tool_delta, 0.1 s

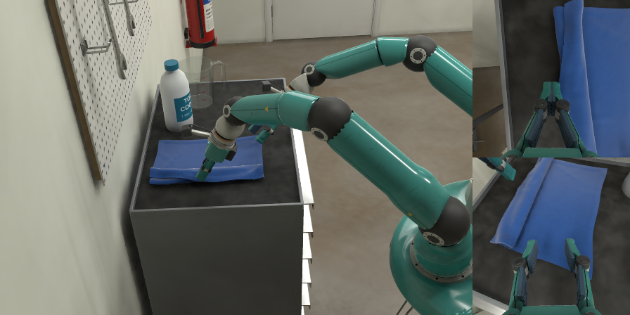R 11 916 1334, -71 65 -26, -34 1 94, 42. L -144 932 1172, -46 89 7, 12 -2 99, 0. Camera 1945, -3 60 80, 100 6 0

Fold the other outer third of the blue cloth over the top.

R480539498495494504500 L455498499503489499500
